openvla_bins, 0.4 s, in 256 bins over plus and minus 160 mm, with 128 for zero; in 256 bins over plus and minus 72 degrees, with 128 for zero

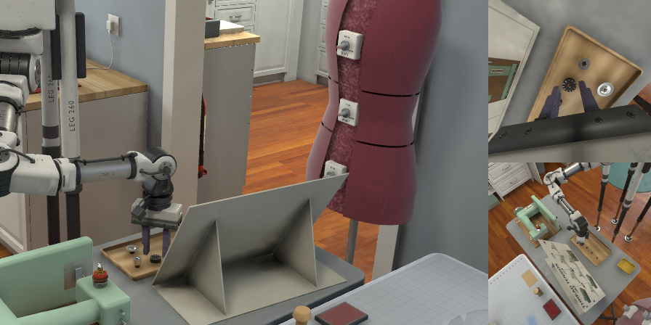R -210 210 1789, -7 93 37, -98 -13 15, 35. Base. Camera 901, 7 -93 -37

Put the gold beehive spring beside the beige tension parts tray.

129 81 101 128 128 128 82 128 128 128
